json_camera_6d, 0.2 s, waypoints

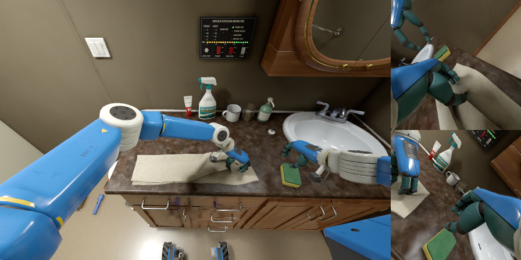R 371 117 586, -3 57 82, -16 -82 56, 32, tips 15 23 125, 21 71 125, 4 70 125. L 180 172 668, 0 70 71, -98 -13 13, 40, tips 15 -19 124, 21 -74 125, 4 -74 125. Base. Head 0 46. Camera 1453, 0 -70 -72
{"right": {"position": [0.371, 0.117, 0.586], "rotation": [-0.987, 0.116, -0.111, -0.158, -0.816, 0.556], "gripper": 0.032, "thumb": [0.015, 0.023, 0.125], "index": [0.021, 0.071, 0.125], "middle": [0.004, 0.070, 0.125]}, "left": {"position": [0.180, 0.172, 0.668], "rotation": [-0.183, 0.701, -0.689, -0.983, -0.129, 0.131], "gripper": 0.040, "thumb": [0.015, -0.019, 0.124], "index": [0.021, -0.074, 0.125], "middle": [0.004, -0.074, 0.125]}, "base": [0.000, 0.000, 0.000], "head": [0.000, 0.798]}

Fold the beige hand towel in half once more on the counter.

{"right": {"position": [0.371, 0.117, 0.586], "rotation": [-0.987, 0.116, -0.111, -0.159, -0.811, 0.563], "gripper": 0.032, "thumb": [0.015, 0.023, 0.125], "index": [0.021, 0.071, 0.125], "middle": [0.004, 0.071, 0.125]}, "left": {"position": [0.180, 0.179, 0.676], "rotation": [-0.181, 0.703, -0.688, -0.983, -0.126, 0.130], "gripper": 0.040, "thumb": [0.015, -0.019, 0.124], "index": [0.021, -0.075, 0.125], "middle": [0.004, -0.074, 0.125]}, "base": [0.000, 0.000, 0.001], "head": [0.007, 0.798]}
